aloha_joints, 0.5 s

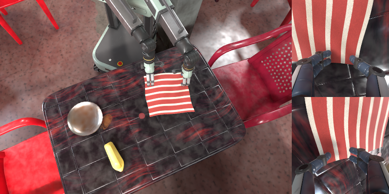R joints -59 79 235 -12 -61 34, 463 424 748, 32 18 -93, 82 44 37, 45, tips 0 -32 145, 12 30 146, -12 30 146. L joints 53 78 130 0 -78 -24, 369 605 738, 0 1 -100, -87 -49 0, 45, tips 0 32 145, 12 -31 146, -12 -31 147. Torso joints 587. Camera 939 591 1860, -31 -13 -94, -38 92 0
[0.933, 1.361, 0.130, -0.009, -1.357, -0.424, 0.36, 0.000, 0.032, 0.145, 0.012, -0.031, 0.146, -0.012, -0.031, 0.147, -1.024, 1.384, 0.235, -0.212, -1.061, 0.598, 0.36, 0.000, -0.032, 0.145, 0.012, 0.030, 0.146, -0.012, 0.030, 0.146, 0.587]

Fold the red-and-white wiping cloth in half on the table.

[0.884, 1.347, 0.101, -0.011, -1.348, -0.526, 0.36, 0.000, 0.031, 0.146, 0.012, -0.030, 0.147, -0.012, -0.030, 0.147, -0.986, 1.394, 0.220, -0.113, -1.247, 0.660, 0.40, 0.000, -0.036, 0.146, 0.012, 0.030, 0.147, -0.012, 0.030, 0.147, 0.587]
